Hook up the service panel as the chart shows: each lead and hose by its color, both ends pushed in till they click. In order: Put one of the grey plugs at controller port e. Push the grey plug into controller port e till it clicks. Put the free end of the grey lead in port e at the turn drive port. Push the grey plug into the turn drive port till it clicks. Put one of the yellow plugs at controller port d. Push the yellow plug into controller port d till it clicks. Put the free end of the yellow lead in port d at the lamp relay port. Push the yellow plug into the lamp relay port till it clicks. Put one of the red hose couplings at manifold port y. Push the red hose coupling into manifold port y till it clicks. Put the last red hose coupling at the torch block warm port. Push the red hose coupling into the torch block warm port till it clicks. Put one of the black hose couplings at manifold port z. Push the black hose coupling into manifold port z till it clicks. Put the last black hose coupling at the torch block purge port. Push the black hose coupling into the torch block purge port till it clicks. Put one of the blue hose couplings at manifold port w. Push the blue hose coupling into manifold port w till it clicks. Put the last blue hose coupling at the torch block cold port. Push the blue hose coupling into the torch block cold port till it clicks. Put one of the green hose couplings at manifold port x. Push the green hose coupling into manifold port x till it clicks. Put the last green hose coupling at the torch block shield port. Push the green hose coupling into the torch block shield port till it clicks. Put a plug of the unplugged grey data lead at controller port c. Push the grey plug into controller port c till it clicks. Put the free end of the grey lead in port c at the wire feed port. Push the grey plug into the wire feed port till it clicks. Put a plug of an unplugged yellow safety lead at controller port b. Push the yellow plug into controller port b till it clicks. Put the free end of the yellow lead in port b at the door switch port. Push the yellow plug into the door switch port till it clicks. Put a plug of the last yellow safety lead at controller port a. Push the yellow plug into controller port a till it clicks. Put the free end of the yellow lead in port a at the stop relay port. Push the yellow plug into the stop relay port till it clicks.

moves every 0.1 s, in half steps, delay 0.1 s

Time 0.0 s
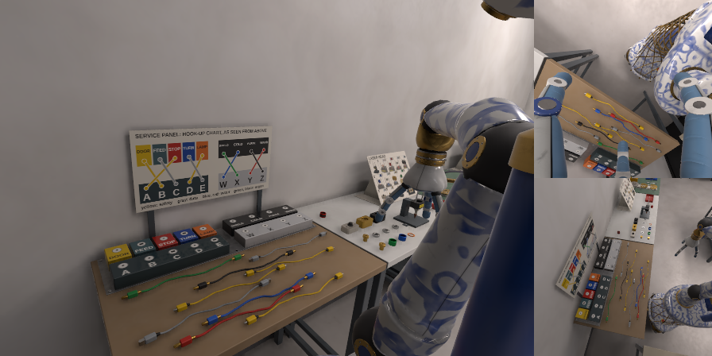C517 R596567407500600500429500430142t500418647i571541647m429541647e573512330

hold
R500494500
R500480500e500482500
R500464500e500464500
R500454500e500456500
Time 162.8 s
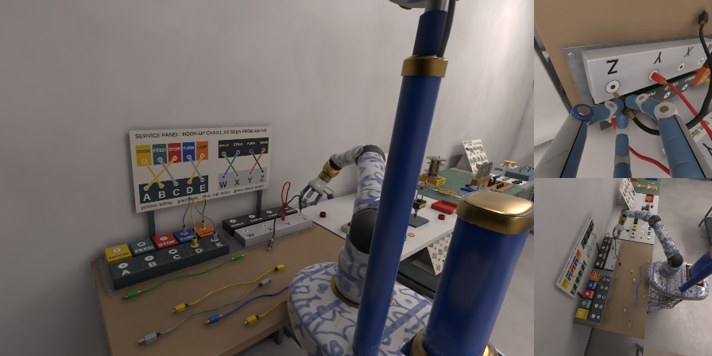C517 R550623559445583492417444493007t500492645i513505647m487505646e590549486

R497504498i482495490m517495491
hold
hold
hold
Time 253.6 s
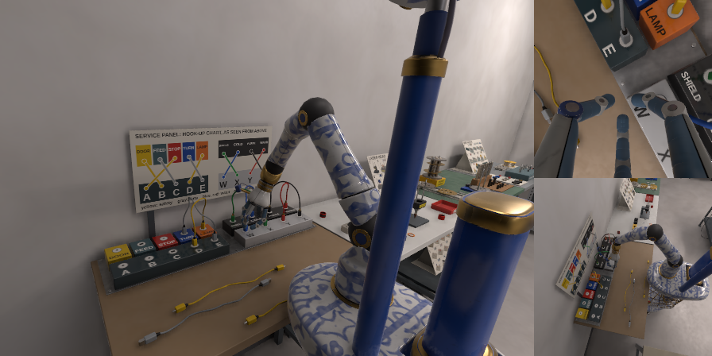C517 R489620498463592484533529590027t500479647i519511647m481511646e535511450

hold
R502500501 B500502500
B499506500
B498512500
B498519500
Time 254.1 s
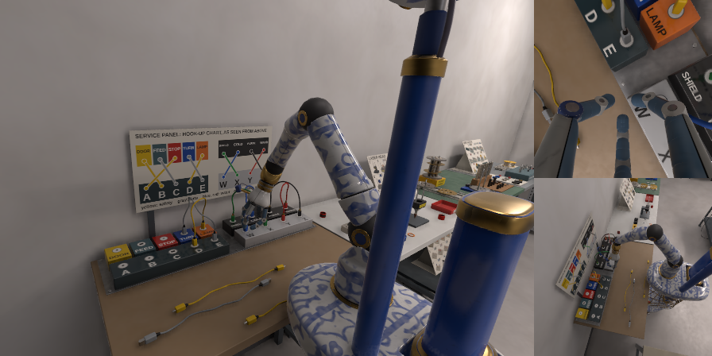C517 R488620497463592484533529590027t500479647i519511647m481511646e533511448

B497526500
B496531499
B495536499
B495541499
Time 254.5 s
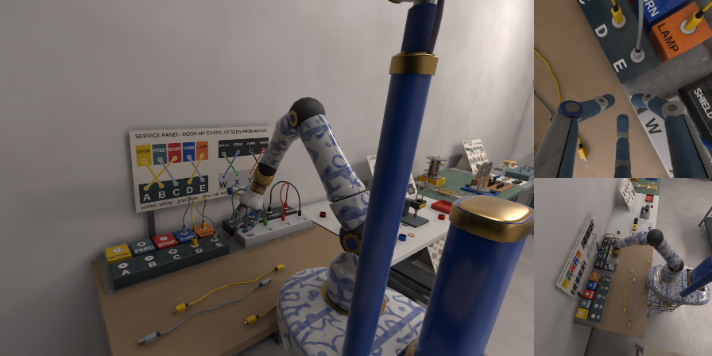C517 R480620489463592484533529590027t500479647i519511647m481511646e524511439

B494545500
B494547500
B494549499
B494549499
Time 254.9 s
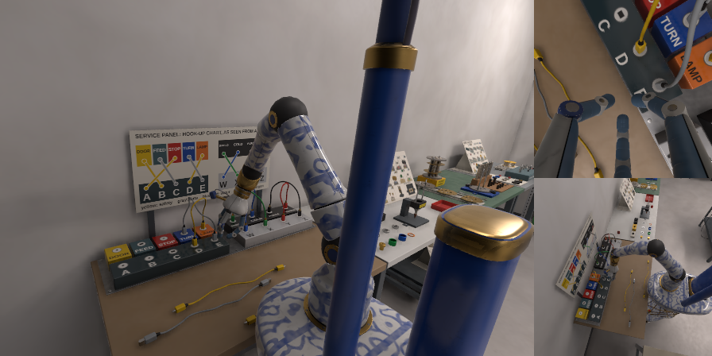C517 R465620475463592484533529590027t500479647i519511647m481511646e509511425

B493548499
B494547499
B494546499
B494542500
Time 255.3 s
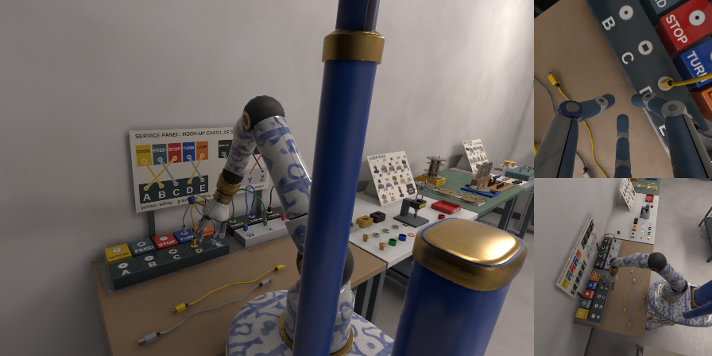C517 R450620461463592484533529590027t500479647i519511647m481511646e494511410

B495537500
B496532500
B497527500
B497522499
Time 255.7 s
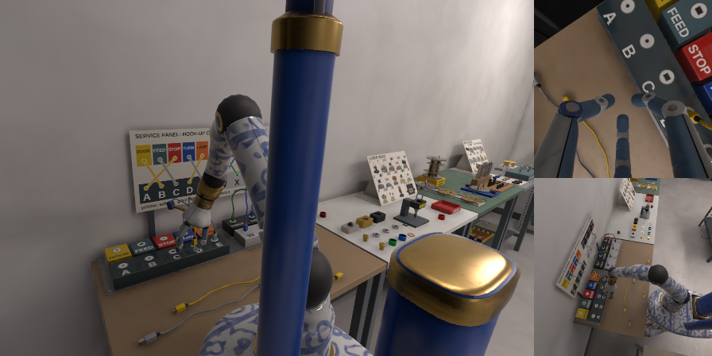C517 R439620450463592484533529590027t500479647i519511647m481511646e483511400

B498515499
B499508500
hold
hold
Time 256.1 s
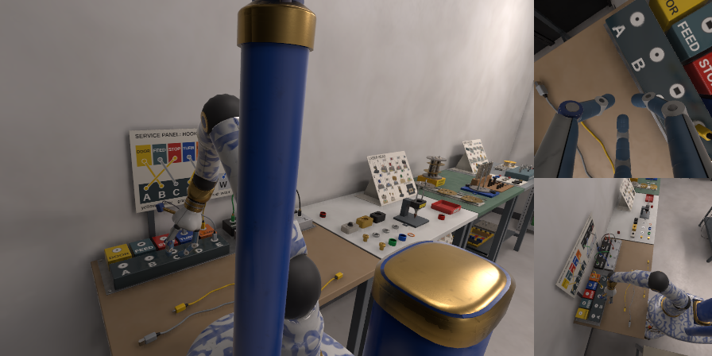C517 R435620446463592484533529590027t500479647i519511647m481511646e480511398

hold
hold
R505502489494504501500
R511504473488508504500
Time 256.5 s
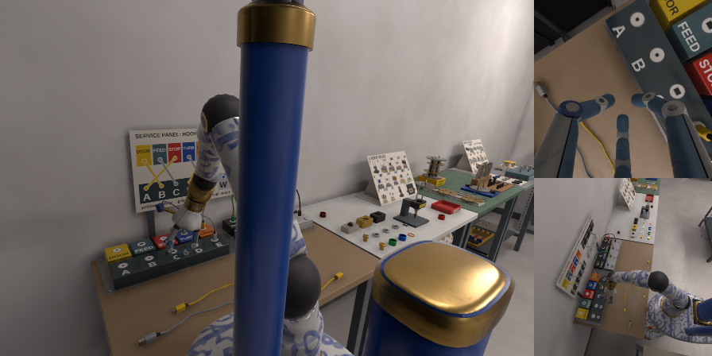C517 R435620446463591484534529590027t500479647i519511647m481511646e481511398

R521508451479514510500
R531514429471518512500
R538518407462522513500
R542520394458522513500
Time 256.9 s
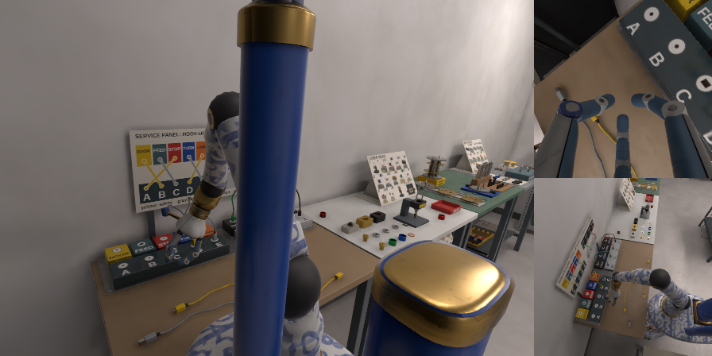C517 R440622433454585473541547579027t500479647i519511647m481511646e486509398

R544520390456522512500
R541520395455520511500
R532524408460516507500
R522528423465512506500
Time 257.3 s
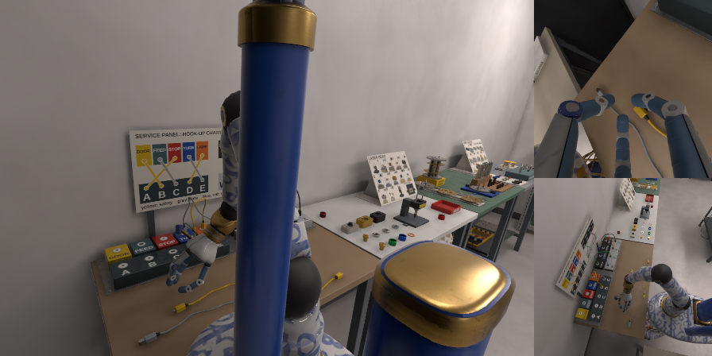C517 R448626410442569458546571552027t500479647i519511647m481511646e490510403

R512524450478506504500
R502518475487504501500
R501510488
hold
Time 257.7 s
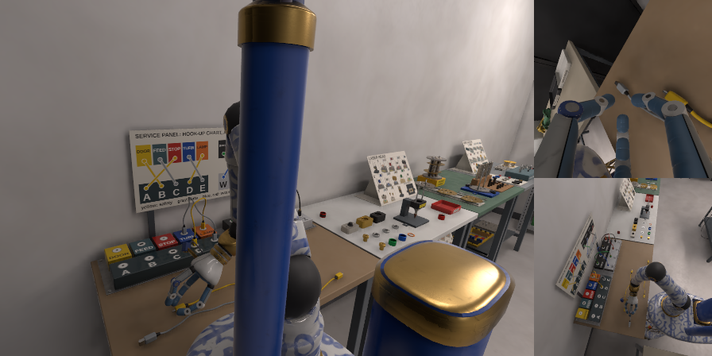C517 R450631400438561451547579539027t500479647i519511647m481511646e490515409

hold
hold
R494504494500498500500
R487512487
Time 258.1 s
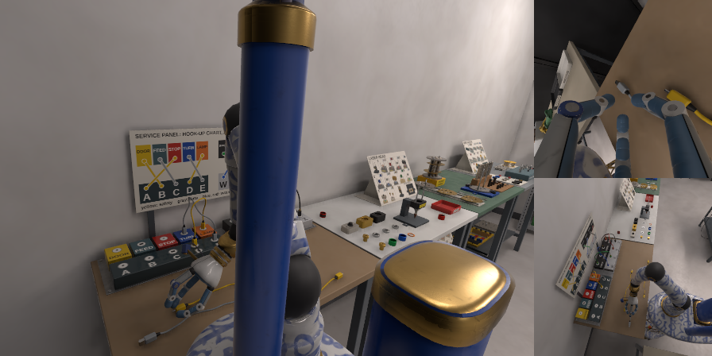C517 R450631400438561451547579539027t500479647i519511647m481511646e489515409

R477522477501496503500e474518507
R471528468501494503500e468522508
R471530468
R474528473500498500500
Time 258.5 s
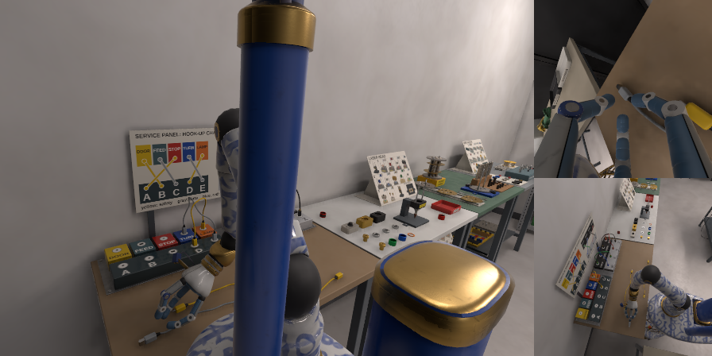C517 R444637394439560449545580540027t500479647i519511647m481511646e483520411

R478524478500498500500
R482520483
R489514491
R494508494
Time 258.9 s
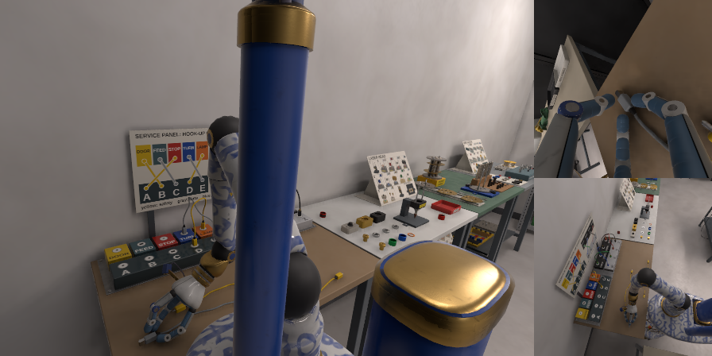C517 R440641390439560448544580541027t500479647i519511647m481511646e480523412

R497504498
hold
hold
R500502500t500504500i498499500m502499500
Rt500506500i496498500m504498500
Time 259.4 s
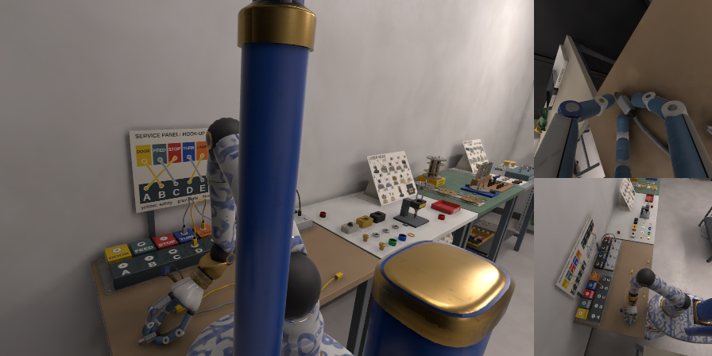C517 R439642390439560448544580541026t500479647i519510646m481510646e480524413

R500504500t500506500i496498500m504498500
R501504498t500506500i496498500m504498500
R501504498t500506499i496498500m504498500
R500504500t500506499i495499500m504499500
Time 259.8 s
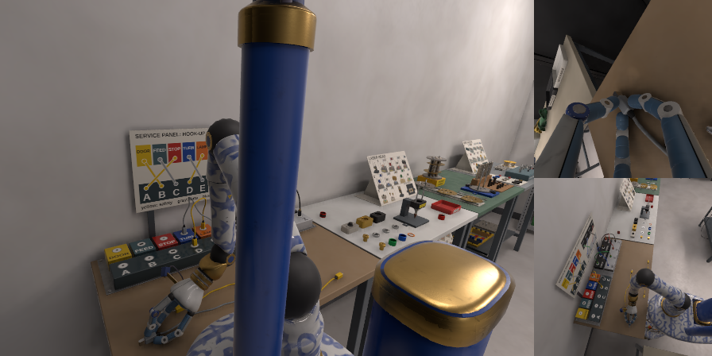C517 R439643390439560448544580541013t500488647i515507647m486507646e479525413

Rt500505500i500502500m500502500
Rt500500499i497501499m502501499
Rt500504497i492498496m508498496
Rt500508495i487494494m513495494
Rt500510495i485493492m516493492
hold
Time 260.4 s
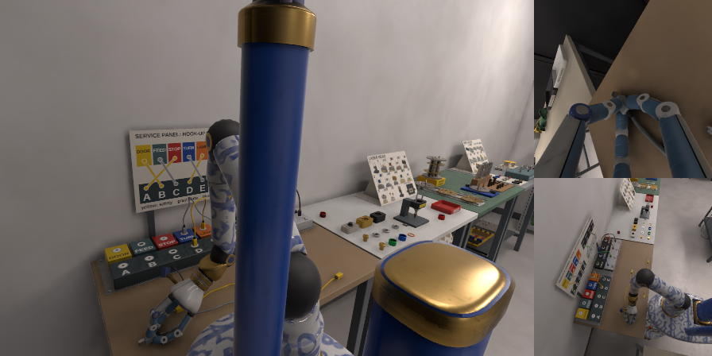C517 R439643390439560448544580541008t500491645i513505646m487505646e479525413

hold
R502490501501500498500
R502478504503500495500i485495492
R499464512508500488500
R497454527514500483500
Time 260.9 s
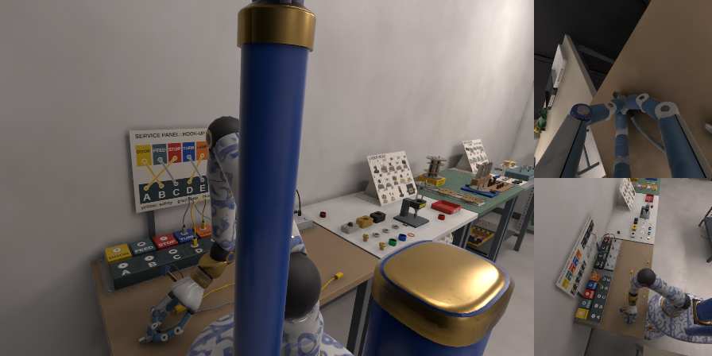C517 R440640391441563449547578542008t500492645i513505646m487505646e481519408

R490454551522500471500
R482458574528502461500
R472462592534502453500
R468466601539504449500
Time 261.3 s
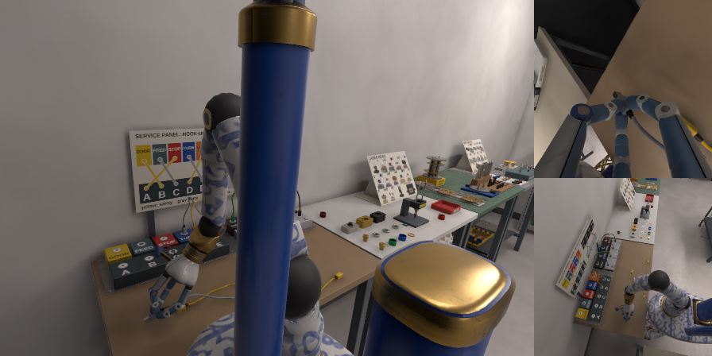C517 R438631404458583462563556553008t500492645i513505646m487505646e480507391

R465468606541504450500
R464468611542504448500
R464468615542504448500
R463470617543504450500t500507496m516495492e404562467
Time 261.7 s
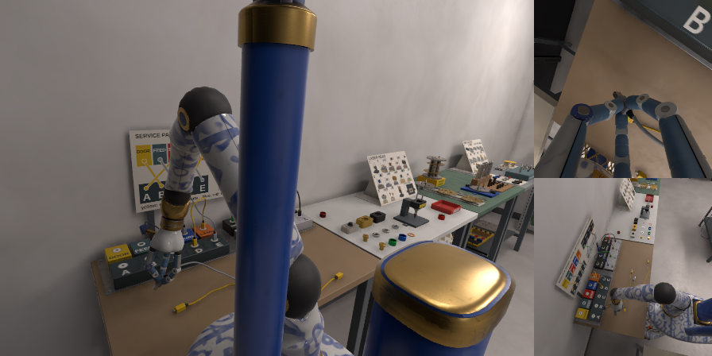C517 R432624428493599489578512561008t500492645i513506646m487505646e467511381

R463470620542502451500e402582481
R463472620541502453500
R471482613539502456500
R477496595533502462500
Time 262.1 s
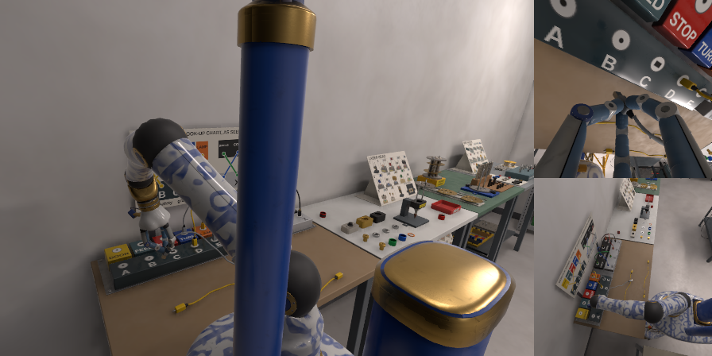C517 R425617455527595517576468556008t500492645i513506646m487505646e448531381

R489516570526500472500
R498534542517500482500
R506534521509500489500
R508528510506500494500
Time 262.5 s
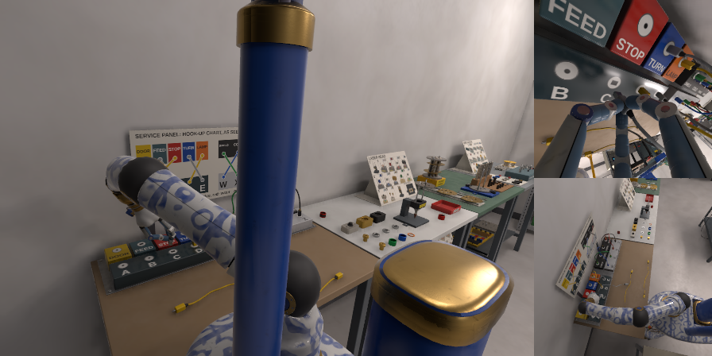C517 R424621468544584531569446548008t500492645i513506646m487505646e442546386

R505514503
hold
hold
hold
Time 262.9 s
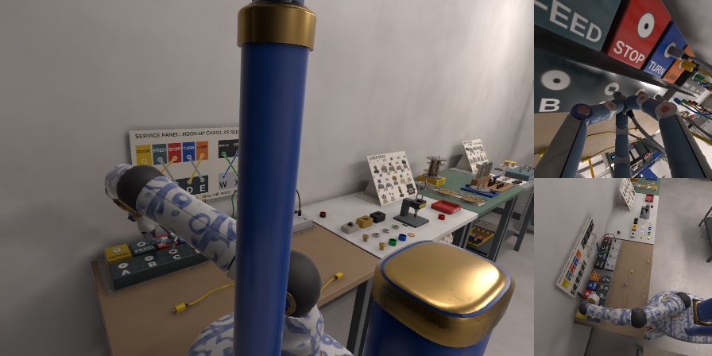C517 R425623469545583532568444547008t500492645i513506646m487505646e441547385

hold
Rt500506497i484495492m517495491
hold
hold
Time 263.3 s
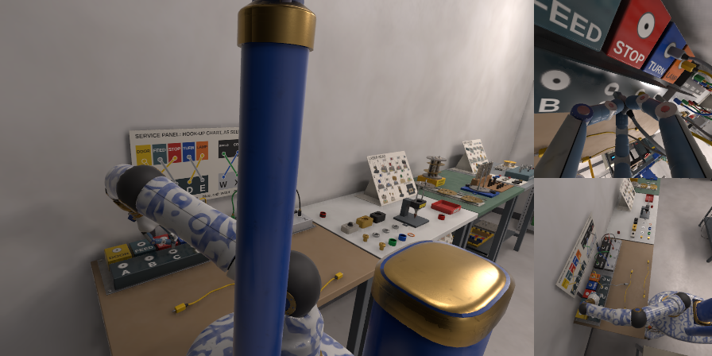C517 R425623469545583532568444547008t500492645i513506646m487505646e441547385

hold
hold
hold
hold
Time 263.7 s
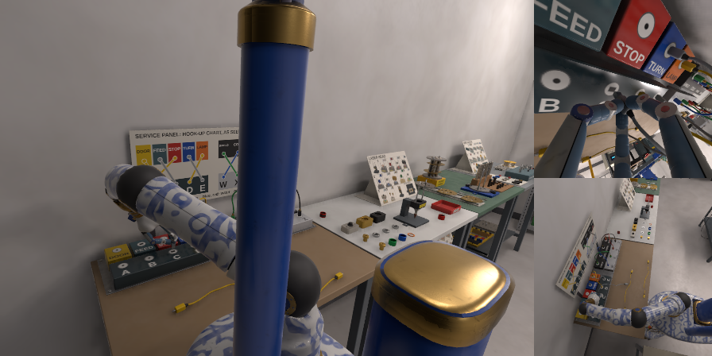C517 R425623469545583532568444547008t500492645i513506646m487506646e441547385

hold
hold
R499508497499498497500
R501514496499498494500
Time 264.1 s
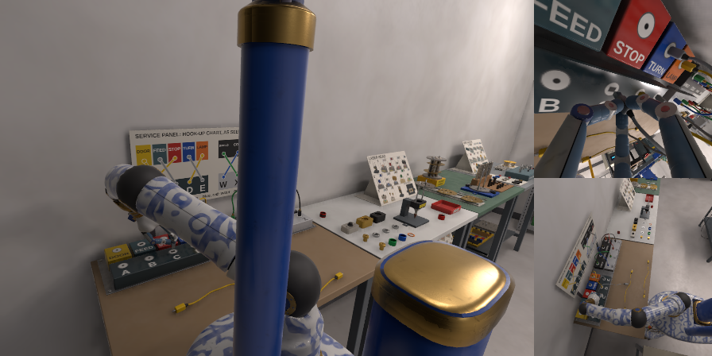C517 R425623469546583532568444547008t500492645i513506646m487506646e441547385

R501514496
R501512498
R500510500
R500510500
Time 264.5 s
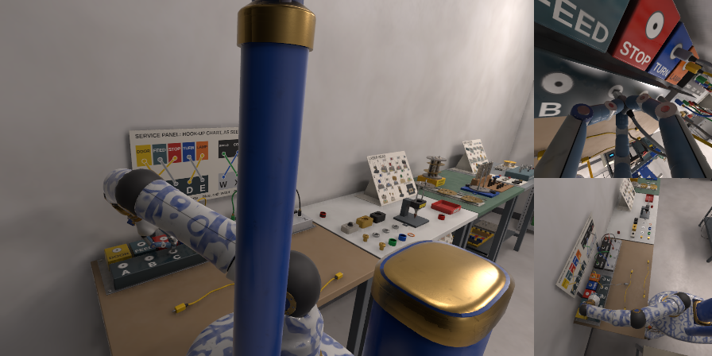C517 R425626468547582532566443548008t500492645i513506646m487506646e440549386

R500512500t500505498m518496491
R500512500m517496491
R502510501
hold
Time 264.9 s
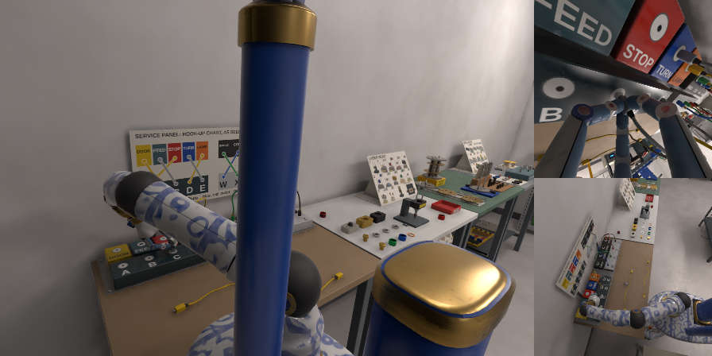C517 R424628468547582533566443548007t500493645i513506646m488506646e440550386

hold
hold
Rt500504498
R503502499t500502499i491497496m509497496
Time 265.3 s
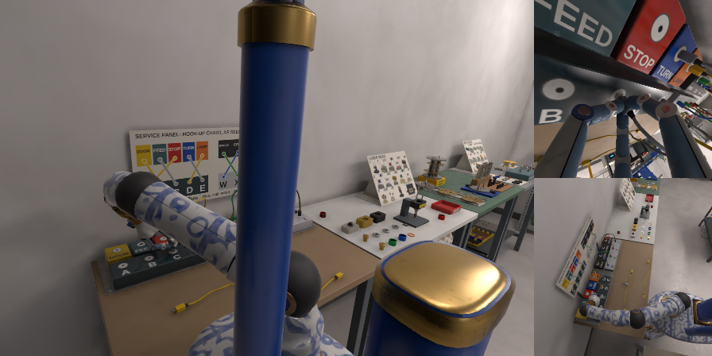C517 R424628468547582533566443548007t500493645i513506646m488507646e440550386

R503500499t500501500i499500500m501500500
R502496501497500505500t500499500i501500500m499500500
R503492502491500513500t500498500i501501500m499501500
R506488502487500520500t500497499i501501499m499501499
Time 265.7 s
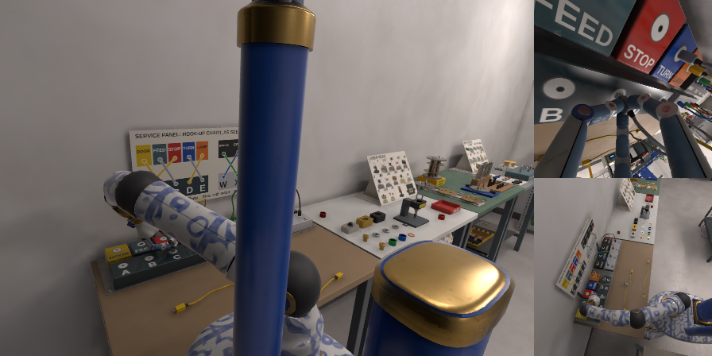C517 R425628468545584531568445549011t500492645i515507647m486507647e442547387

R508484503484500523500t500497500i502502500m498502500
R507484504483500525500t500492501i504503500m496503500
R508484506481500526500t500492501i503503500m497502500
R507488504484500521500t500494501i501501500m500501500
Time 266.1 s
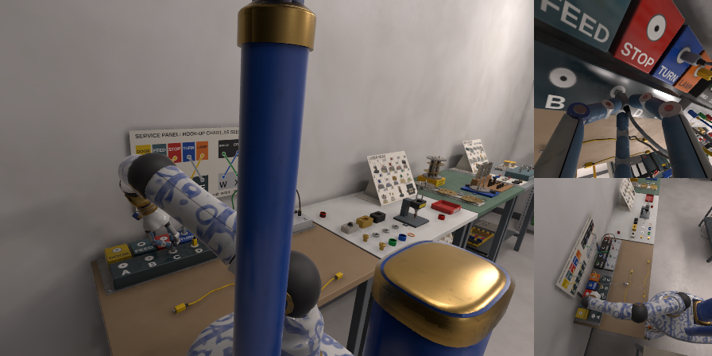C517 R426625469529593521576464555020t500486646i518509646m483509646e449538392

Ri499500500
R502498501
R500500500t500499500
Ri499500500
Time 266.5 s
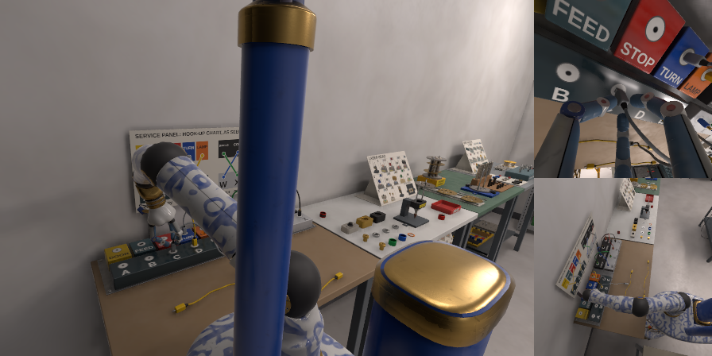C517 R426624469523596516578472556022t500482646i517510646m483510646e450536393

Rt500503500i497499500m502498500
Ri496498500m504498500
Rt500504500i496498500m504498500
Rt500504500i496498500m504498500
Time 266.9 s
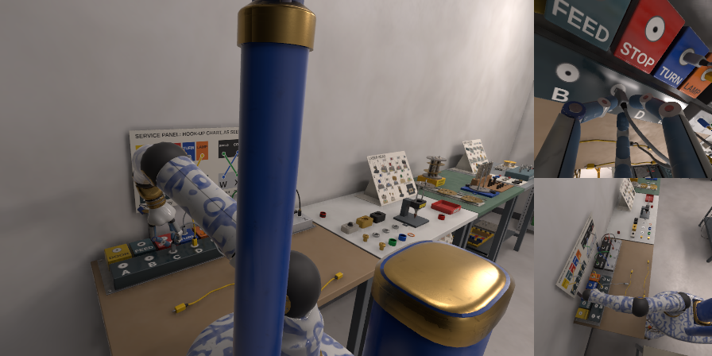C517 R426624469523596516578472556017t500484646i515508646m486508647e450536393

Rt500504500i496498500m504498500
Rt500504500i496498500m504497500
Rt500504500i496497500m504497500
Rt500504500i496497500m504497500
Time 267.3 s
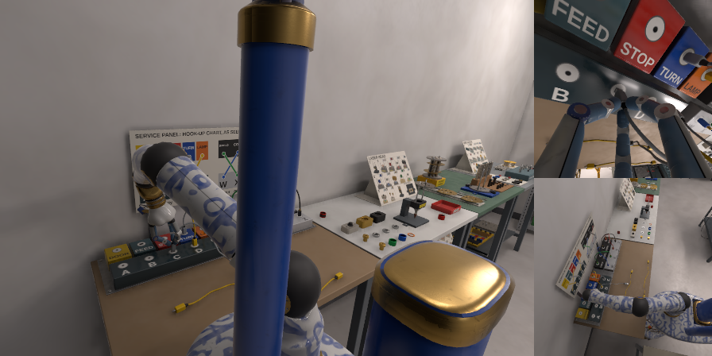C517 R426624469523596516578472556008t500489646i511506647m490506647e450536393

Rt500503498i495497497m505497497
Rt500506497i491495495m509495495
R500502500t500506497i490495495m509495495
R498508499
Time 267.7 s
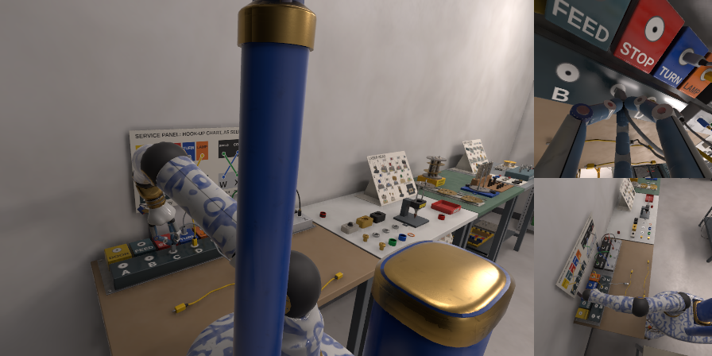C517 R426624469523596516578472556003t500492645i510505647m491504647e450536393

R499516497
R498522496
R498524496
R496522495
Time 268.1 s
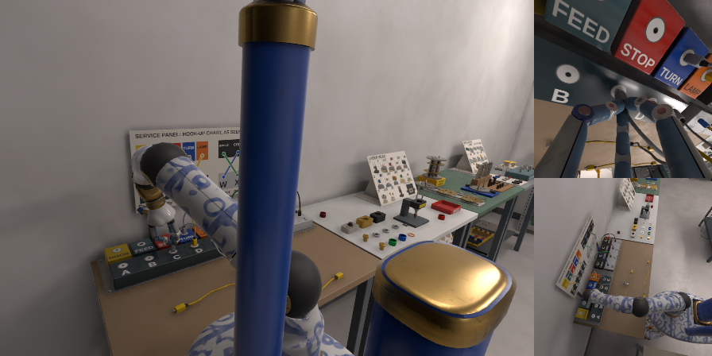C517 R426625469523596517578472556003t500493645i510506647m491505647e450537393

R496518495
R494520494
R496520492
Ri491493495
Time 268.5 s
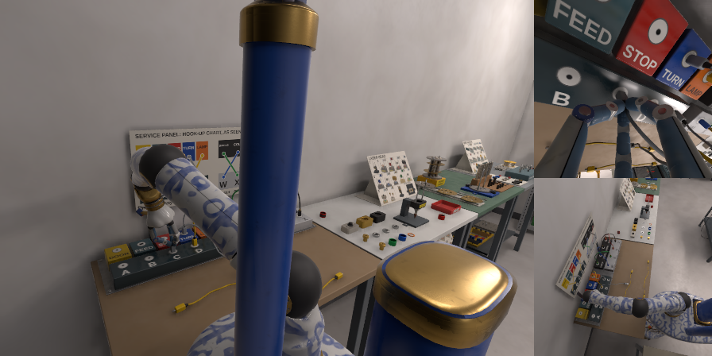C517 R425626469523596517578471556003t500495644i510508647m491507647e449537393

hold
R498520496496500502500
hold
hold
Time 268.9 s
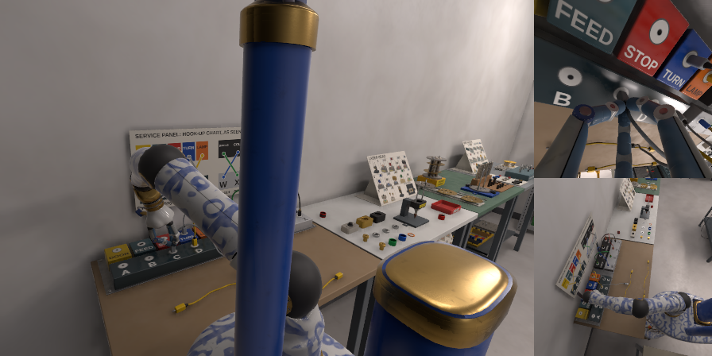C517 R425626468523596518578471556004t500495644i510508647m492507647e449537393

R498510496
R498502496t500495501i496495497m503496497
R498500496t500487502i504500499m494501499
Rt500483502i509504499m489505499
